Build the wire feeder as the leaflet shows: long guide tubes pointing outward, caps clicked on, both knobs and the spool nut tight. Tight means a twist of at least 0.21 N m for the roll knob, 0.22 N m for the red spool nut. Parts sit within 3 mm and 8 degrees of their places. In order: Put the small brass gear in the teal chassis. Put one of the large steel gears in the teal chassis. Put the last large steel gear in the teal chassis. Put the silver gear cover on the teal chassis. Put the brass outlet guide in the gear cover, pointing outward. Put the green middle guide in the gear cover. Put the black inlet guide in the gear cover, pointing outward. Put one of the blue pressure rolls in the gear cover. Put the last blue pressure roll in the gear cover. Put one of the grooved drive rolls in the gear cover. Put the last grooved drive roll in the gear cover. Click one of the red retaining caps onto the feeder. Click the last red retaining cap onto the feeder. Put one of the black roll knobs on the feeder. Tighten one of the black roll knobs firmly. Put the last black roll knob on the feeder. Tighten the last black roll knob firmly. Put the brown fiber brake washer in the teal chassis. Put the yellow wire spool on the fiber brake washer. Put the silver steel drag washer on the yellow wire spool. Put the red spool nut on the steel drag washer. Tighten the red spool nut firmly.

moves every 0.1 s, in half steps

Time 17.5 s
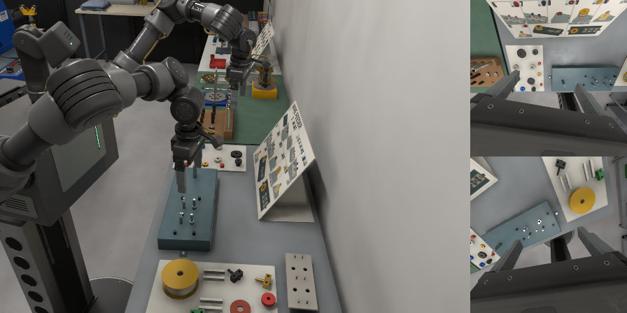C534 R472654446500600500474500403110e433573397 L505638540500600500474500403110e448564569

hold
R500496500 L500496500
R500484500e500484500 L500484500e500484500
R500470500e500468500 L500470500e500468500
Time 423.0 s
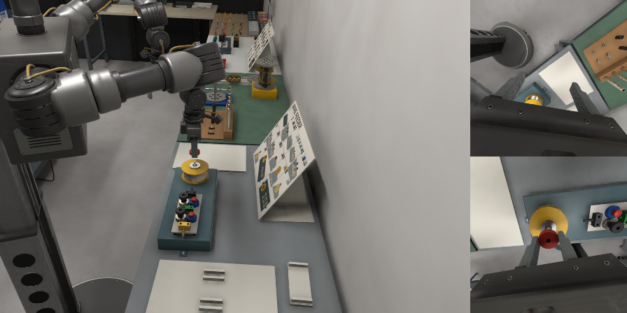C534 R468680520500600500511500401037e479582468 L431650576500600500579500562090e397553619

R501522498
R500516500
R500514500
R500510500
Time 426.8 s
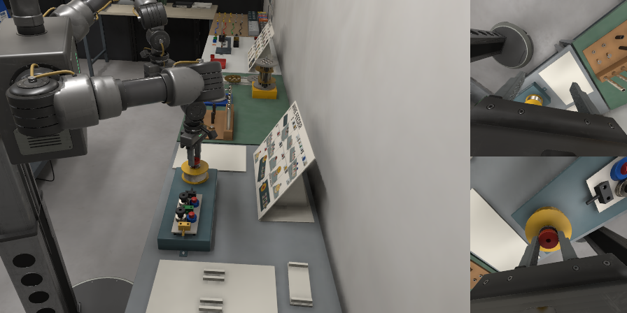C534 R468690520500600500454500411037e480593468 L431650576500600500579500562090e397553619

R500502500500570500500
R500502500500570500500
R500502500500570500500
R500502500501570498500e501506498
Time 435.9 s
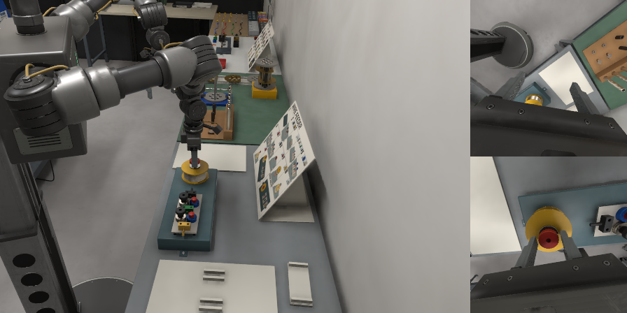C534 R468690520500600500510500401045e476581473 L431650576500600500579500562090e398553619

R500498500500500500496
hold
R500500500500500500496
hold
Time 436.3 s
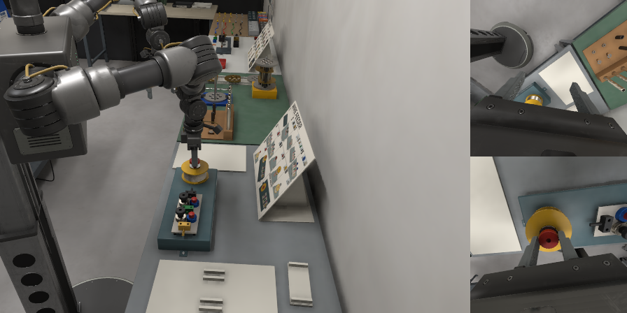C534 R468690520500600500510500401038e476580473 L431650576500600500579500562090e398553619

R500500500500500500496
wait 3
R500500500500500500496
hold
hold
R500500500500514500500
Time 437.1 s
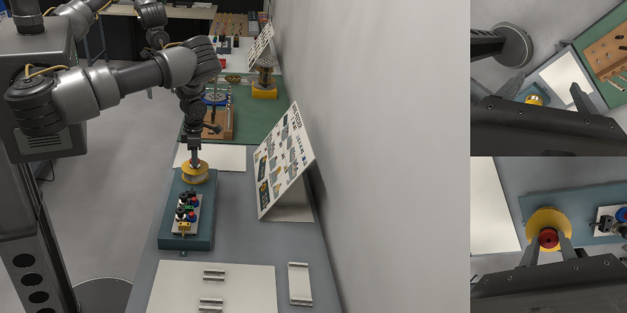C534 R468690520500600500509500400037e476580473 L431650576500600500579500562090e398553619

R500500500500530500500
R500500500500548500500
R500500500500562500500
R500500500500570500500
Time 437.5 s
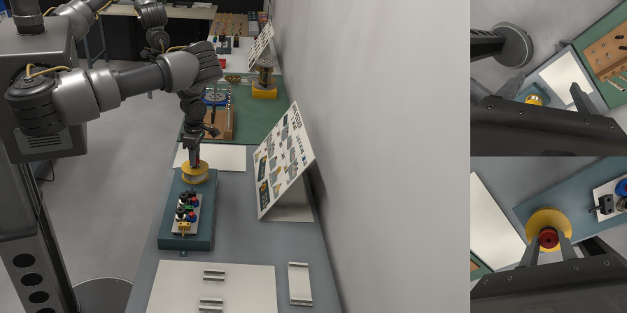C534 R468690520500600499471500404037e477583472 L431650576500600500579500562090e398553619

R500500500500572500500
R500500500502570501500
R500500500502570501500
R500500500500570500500
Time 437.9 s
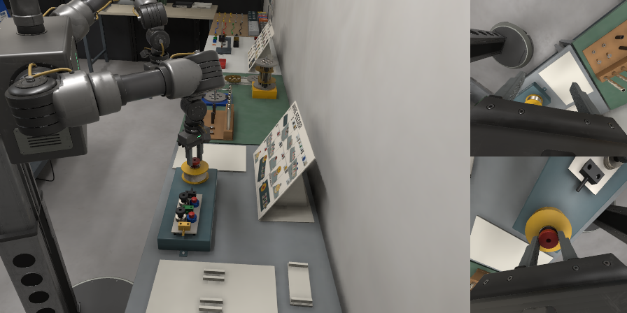C534 R468690520500600500427500432037e479587470 L432650576500600500579500562090e398553619

R500500500501570498500
R500500500501570498500
R500500500500570500500
R500500500500570500500
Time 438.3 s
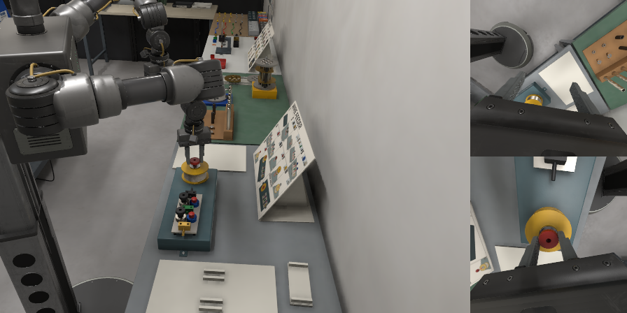C534 R468690520500600500403500477037e480592468 L431650576500600500579500562090e398553619

R500500500500570500500
R500500500500572500500
R500500500501570498500
R500500500501568498500
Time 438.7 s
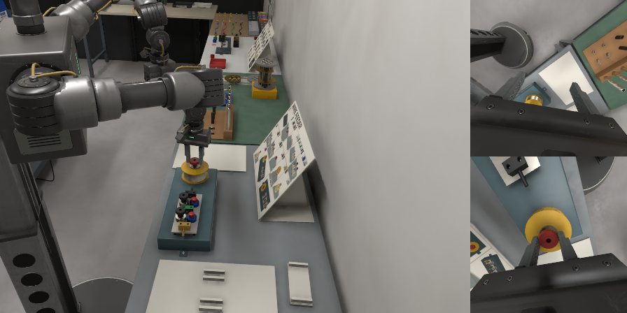C534 R468690520500600500404500528037e480596467 L431650576500600500579500562090e398553619

R500500500500570500500e501504498
R500500500500570500500e500494500
R500500500501570498500
R500500500500570500500e500500500
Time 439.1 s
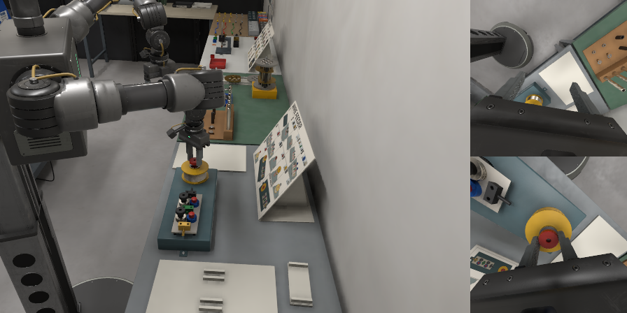C534 R467690520500600500426500567037e481597466 L431651576500600500579500562090e397554619

R500500500500570500500e499496502
R500500500500570500500
R500500500500570500500e500500500
R500500500500570500500e499492504
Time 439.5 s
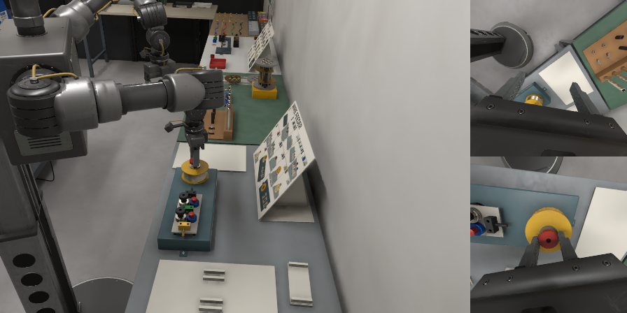C534 R467690520500600500475500597037e481597466 L432650576500600500579500562090e397553619

R500500500501570498500
R500500500500572500500e500502500
R500498500500570500500e499494502
R500498500500570500500
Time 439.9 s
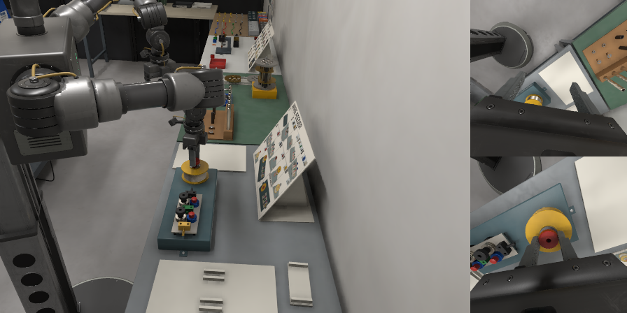C534 R467690520500600500528500596037e481596466 L431651576500600500579500562090e397553619

R500498500500568500500e500500500
R500498500500570500500e499494502
R500498500500570500500
R500498500500570500500e500500500
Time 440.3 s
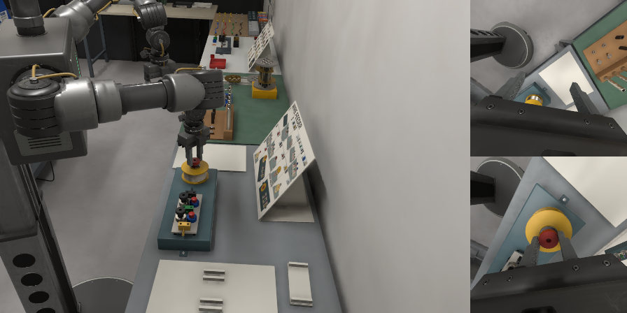C534 R467690520500600500571500570037e481597466 L431650576500600500579500562090e397554619

R500498500500570500500e499494502
R500498500500572500500
R500498500500570500500e500500500
R500498500500570500500e499492502
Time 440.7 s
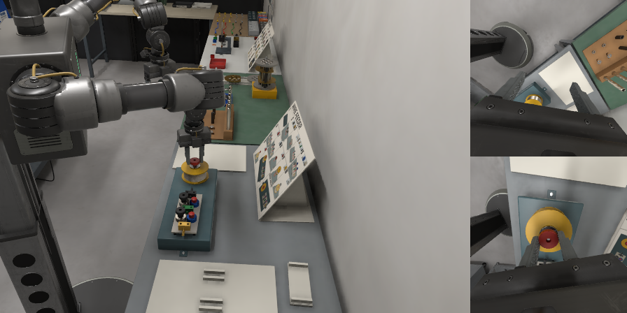C534 R467690520500600500597500525037e481597466 L432650576500600500579500562090e397553619

R500498500501570498500
R500498500501570498500e501500498
R500498500500570500500e500494500
R500498500500570500500
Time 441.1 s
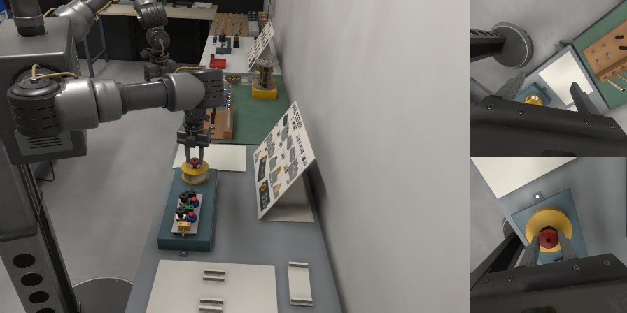C534 R467690520500600500598500480037e481596467 L432651576500600500579500562090e397553619

R500498500500570500500
R500498500500572500500
R500498500500568500500e500500500
R500498500501556498500e499486502
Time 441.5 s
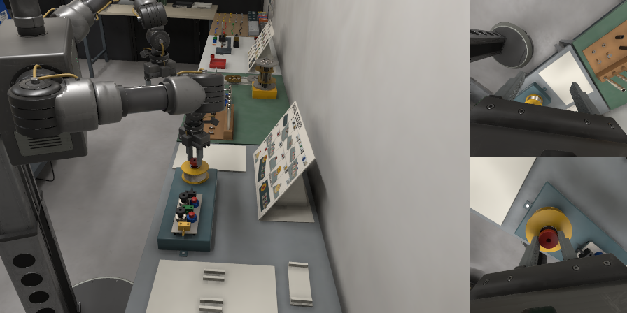C534 R468690520500600500572500430037e481599466 L432650576500600500579500562090e397553619

R500498500501540498500
R500498500500522500500
hold
hold
hold
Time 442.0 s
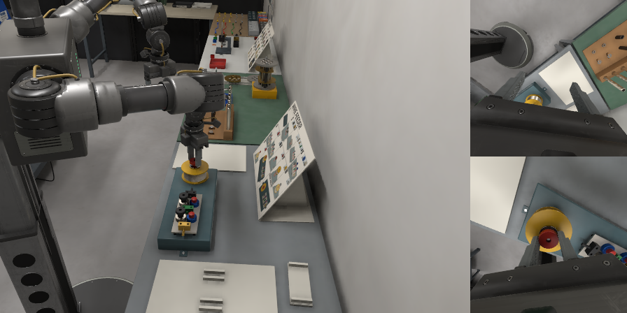C534 R468690520500600500561500421037e481598466 L432650576500600500579500562090e397554619

hold
hold
R500498500500500500514
R500498500500500500512
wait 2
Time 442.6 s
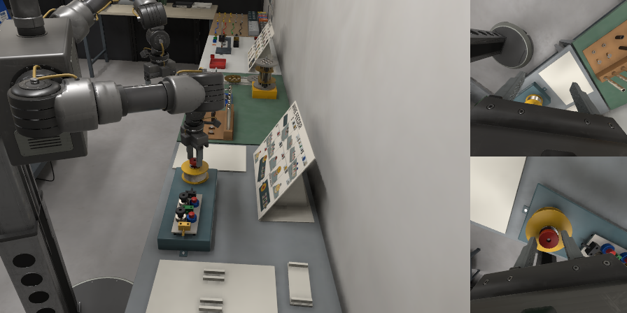C534 R468690520500600500561500421049e481598466 L431650576500600500579500562090e397554619

R498500499500498500500
R498500499500492500500
R500500500500484500500
R500500500500468500500
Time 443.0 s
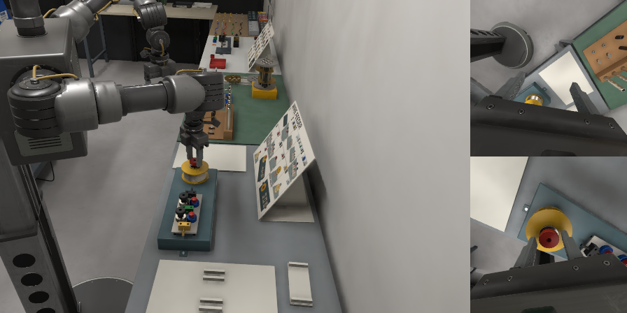C534 R467690520500600500566500425049e481598466 L431650576500600500579500562090e397554619

R500500500500452500500e498482506
R500500500500430500500
R501498498500410500500
R501498498500400500500
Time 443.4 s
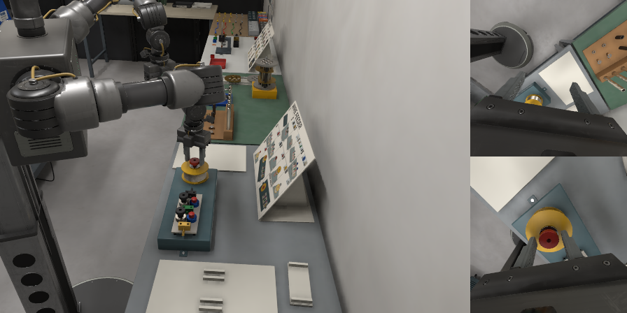C534 R467690520500600500594500466049e480594467 L431650576500600500579500562090e397554619

R498500499500400500500e495472511
R498500499500400500500
R500500500500400500500
R500500500500398500500e493470510
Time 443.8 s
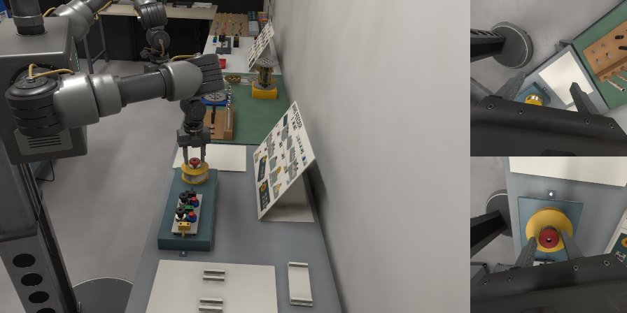C534 R467690520500600500592500539049e479588469 L431651576500600500579500562090e397553619

R502498501500398500500
R500498500500396500500
R498498499500398500500e497488503
R500500500500400500500e503506497
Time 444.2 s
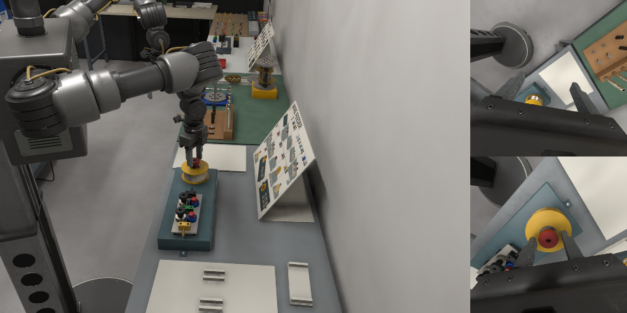C534 R467690520501600500540500592049e477583471 L431650576500600500579500562090e397554619

R501500498500400500500e503506497
R500500500500398500500e500502500
R500500500500398500500e497498503
R498500499500398500500e500500500
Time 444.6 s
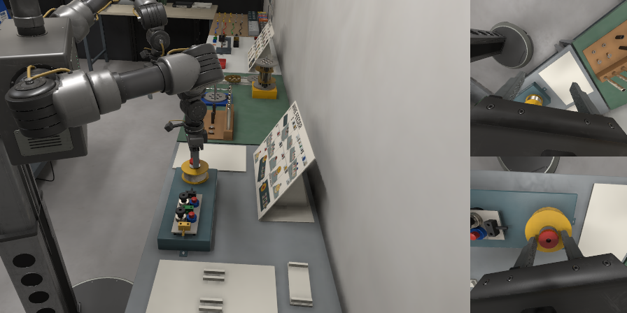C534 R467690520500600500476500597049e478584471 L432651576500600500579500562090e397554619

R500498500500398500500e500502500
R500500500500400500500e500502500
R500500500500398500500e500500500
R500500500500398500500e497496503
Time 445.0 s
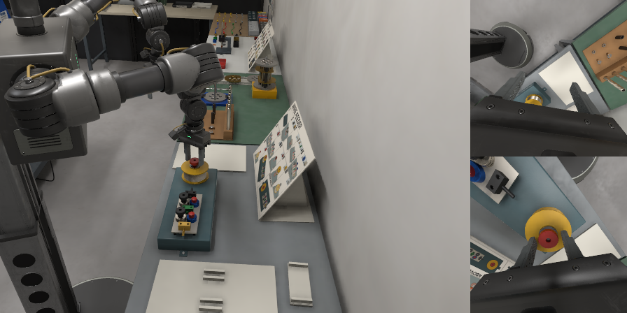C534 R468690520500600500411500546049e478584471 L431650576500600500579500562090e397553619

R500500500500400500500e500502500
R500498500500398500500e500502500
R501498498500398500500e500502500
R501500498500398500500e500498500
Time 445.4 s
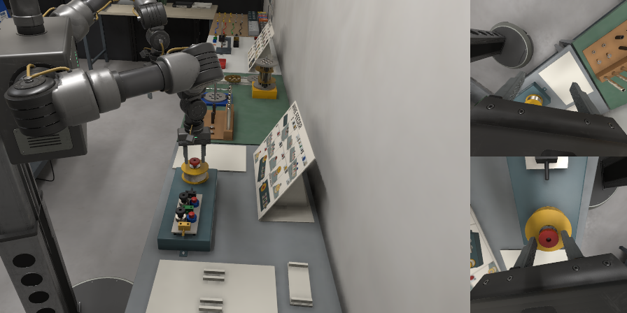C534 R468690520500600500404500473049e478584471 L431650576500600500579500562090e398553619

R500500500500398500500e500500500
R498500499500398500500e501504498
R500498500500398500500e500498500
R500500500500398500500e500498500
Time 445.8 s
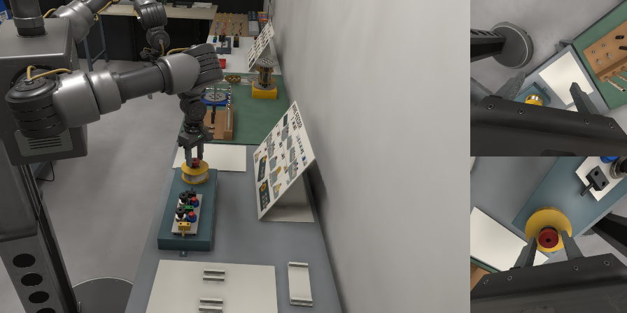C534 R468690520500600500449500414049e478584471 L431651576500600500579500562090e397554619

R500500500500402500500e500496500
R499502497500420500500
R501498498500442500500
R500500500498470499500
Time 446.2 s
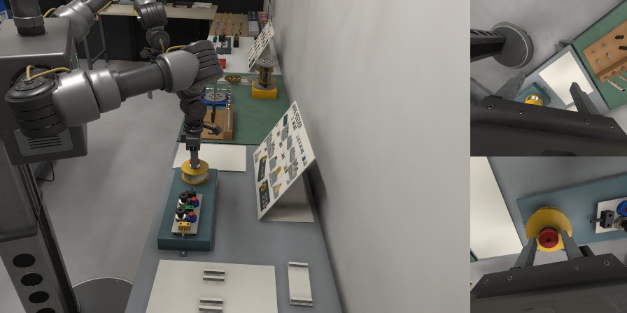C534 R468690520500600500506500400049e477582472 L432650576500600500579500562090e397553619

R500498500500490500500
hold
hold
hold
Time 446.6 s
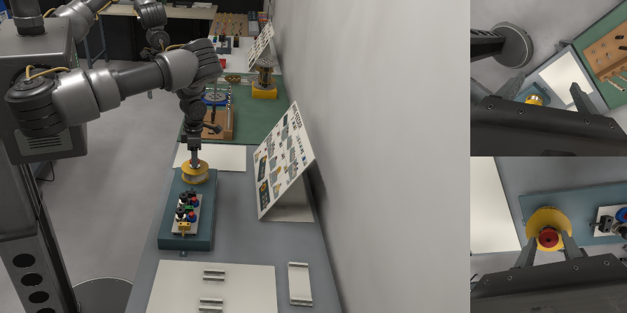C534 R468690520500600500511500401049e477582472 L431650576500600500579500562090e397553619

R500500500500500500496
hold
hold
hold
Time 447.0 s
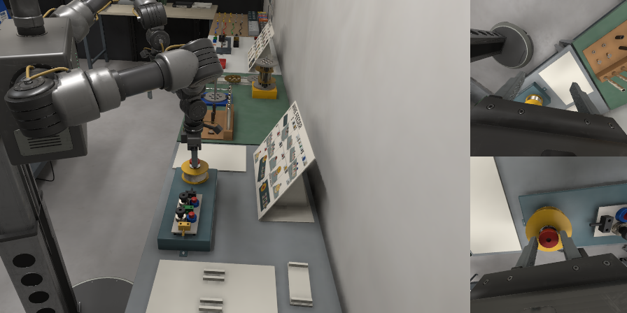C534 R468690520500600500511500401045e477582472 L431650576500600500579500562090e397553619

R501500498500500500496
hold
R500500500500500500496
hold
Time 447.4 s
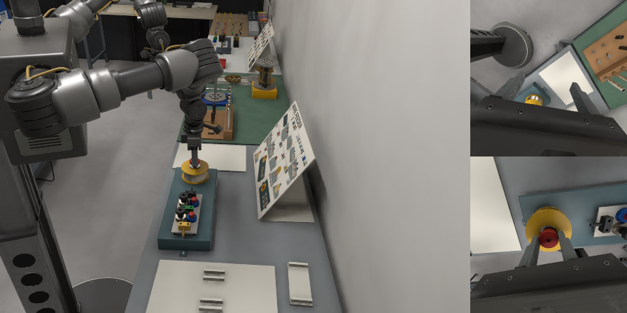C534 R468690520500600500511500401037e477582472 L431650576500600500579500562090e397553619

R500500500500500500496
hold
hold
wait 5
R500500500500516500500
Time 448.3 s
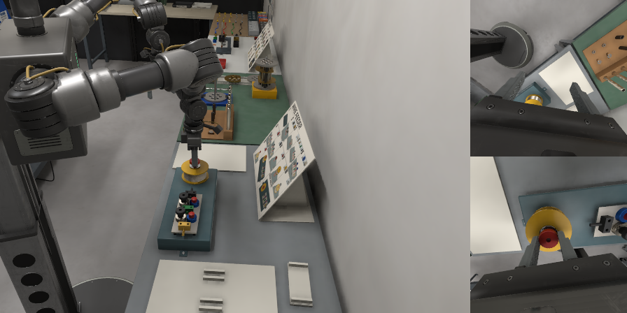C534 R468690520500600500511500401037e477582472 L431650576500600500579500562090e397553619

R500500500500532500500
R500500500500550500500
R500500500500562500500
R500500500500568500500
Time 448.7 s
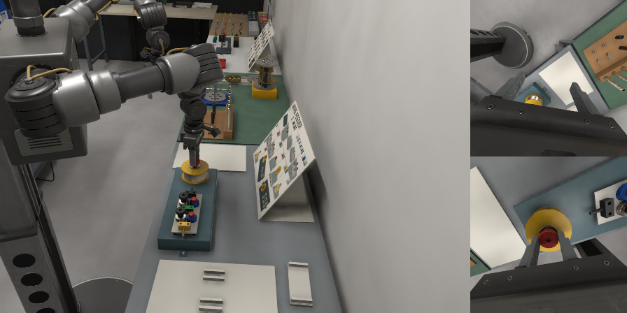C534 R468690520500600500477500403037e478584471 L431650576500600500579500562090e397553619

R500500500500570500500
R500500500500572500500
R500500500500570500500
R500500500500568500500
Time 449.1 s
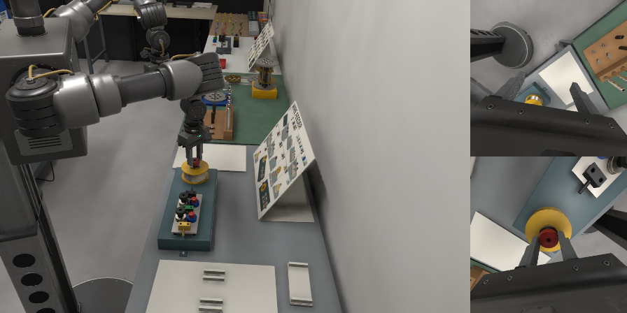C534 R468690520500600500431500427037e479589469 L431650576500600500579500562090e397553619

R500500500500570500500
R500500500500570500500
R500500500500570500500
R500500500500570500500
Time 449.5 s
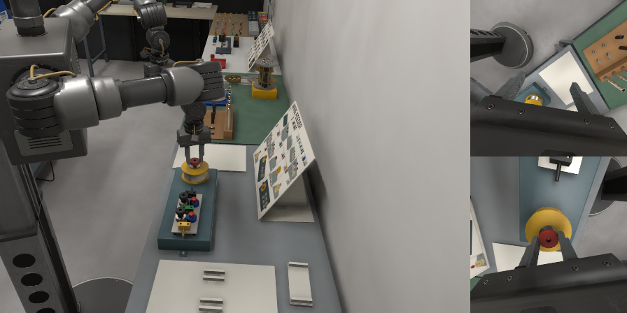C534 R468690520500600500404500470037e480593467 L431650576500600500579500562090e397553619

R500500500500570500500
R500500500500570500500
R500500500500570500500
R500500500500570500500e500504500
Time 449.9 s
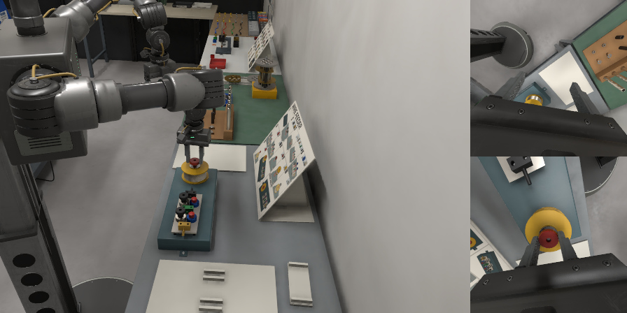C534 R468690520500600500401500515037e481597466 L431650576500600500579500562090e397553619

R500500500500570500500e499494502
R500500500500570500500
R500500500500572500500e500500500
R500500500500570500500e499494502
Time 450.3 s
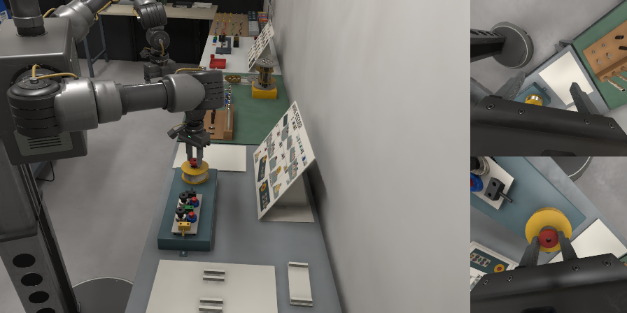C534 R467690520500600500427500568037e481597466 L431650576500600500579500562090e397553619

R500500500500570500500
R500500500501570498500e500502500
R500500500501570498500e499494504
R500500500500570500500
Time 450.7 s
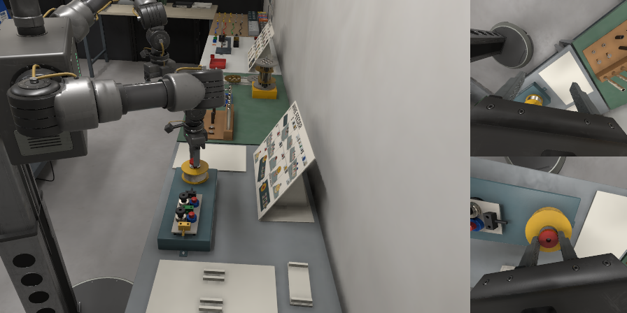C534 R467690520500600500463500593037e481596466 L432650576500600500579500562090e397553619

R500500500500570500500e500502500
R500500500500572500500e499496502
R500500500500572500500
R500500500500570500500e500500500
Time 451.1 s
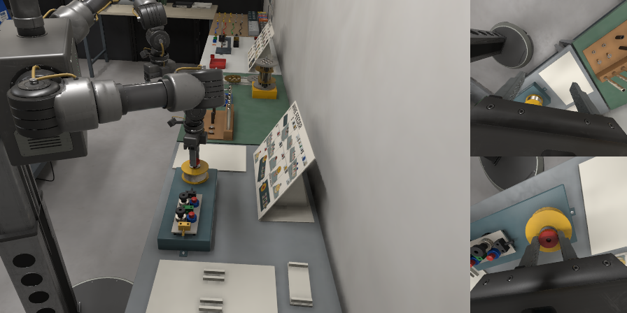C534 R467690520500600500521500598037e481597466 L431651576500600500579500562090e397554619

R500500500500570500500e499494504
R500500500500570500500
R500500500500570500500e500500500
R500500500500570500500e499494502
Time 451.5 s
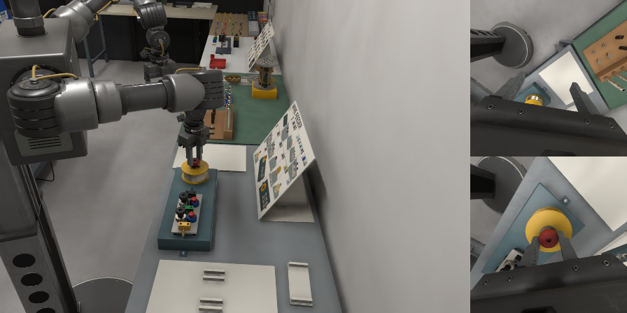C534 R467690520500600500567500574037e481596466 L431650576500600500579500562090e397554619

R500500500500570500500
R500500500500570500500e501502498
R500498500500572500500e500498500
R500498500501570498500
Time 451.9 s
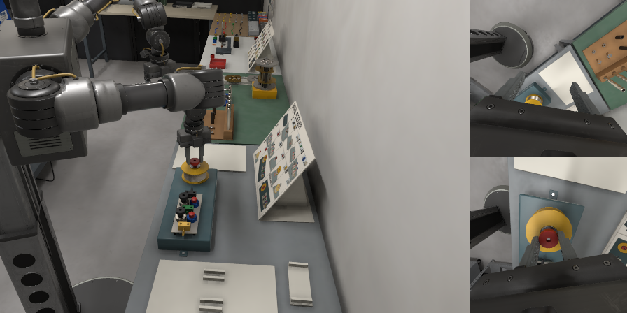C534 R467690520500600500595500531037e481596466 L431650576500600500579500562090e397554619

R500498500501570498500e500498500
R500498500500568500500e499490502
R500498500500570500500
R500498500501570498500e500500500
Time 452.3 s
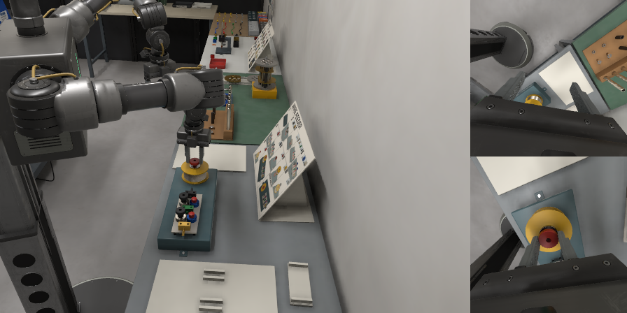C534 R467690520500600500598500480037e481597466 L431650576500600500579500562090e397553619

R500498500501570498500e499492504
R500498500500570500500
R500498500500568500500
R500498500500556500500
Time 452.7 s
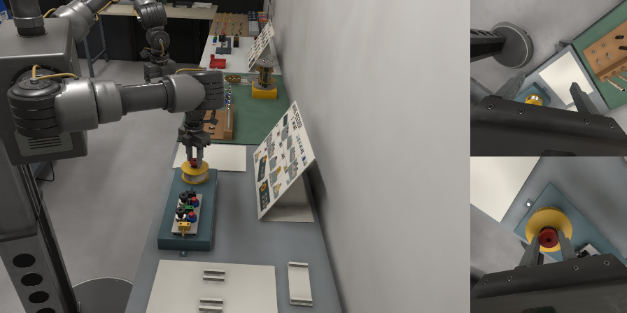C534 R468690520500600500575500434037e481598466 L431650576500600500579500562090e397554619

R500498500500540500500
R500498500500522500500
hold
hold
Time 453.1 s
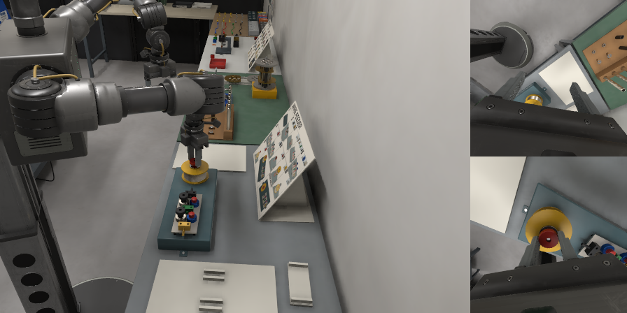C534 R468690520500600500562500421037e481599466 L431650576500600500579500562090e397554619

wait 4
R500496500
hold
hold
R500496500501500498514
R500496500501500498512
hold
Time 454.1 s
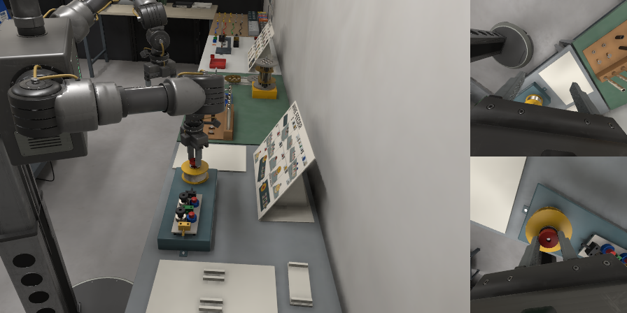C534 R468690520500600500562500421041e481599465 L432650576500600500579500562090e397554619

hold
hold
hold
R498500499500496500500
R498500499500490500500
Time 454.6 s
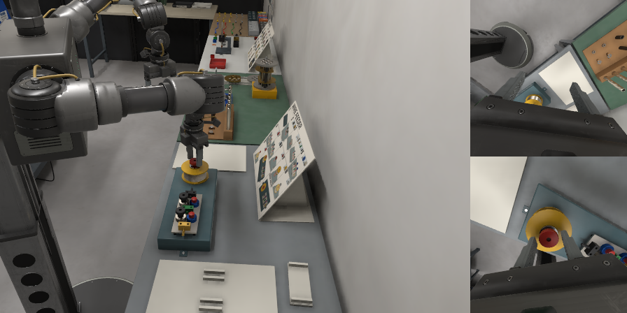C534 R467689520501600500563500422049e481599466 L431650576500600500579500562090e397554619

R500500500500476500500e499488504
R501500498500462500500
R499500497499440502500
R498500499499418502500
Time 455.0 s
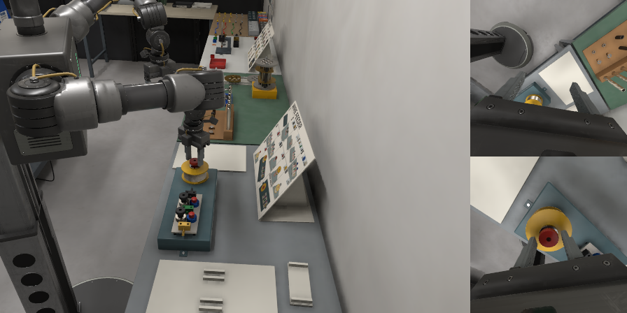C534 R467689520500600500582500443049e481597466 L431650576500600500579500562090e397553619

R502498501500404500500e497472510
R500500500500400500500
R498500499500400500500
R498498499500398500500e495470511
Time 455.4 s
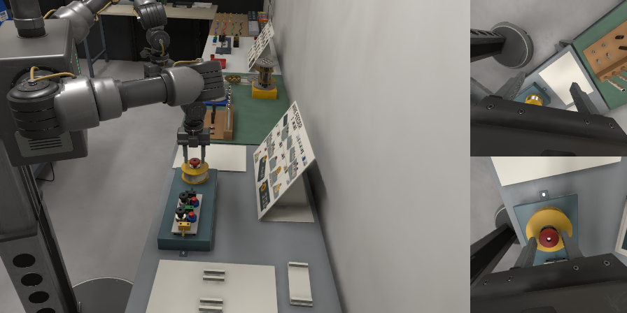C534 R467689520500600500599500512049e480591468 L431650576500600500579500562090e397554619

R500500500500400500500
R502500501500398500500
R500500500500398500500
R501498498500400500500
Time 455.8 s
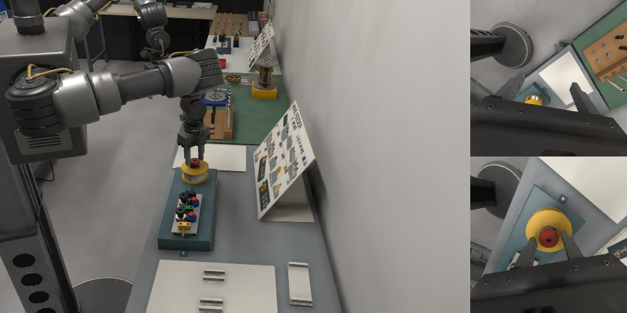C534 R467690520500600500564500577049e478586470 L432651576500600500579500562090e397553619

R501498498500400500500
R500500500500396500500e497492503
R500500500500396500500e500502500
R501500498500398500500e503506497
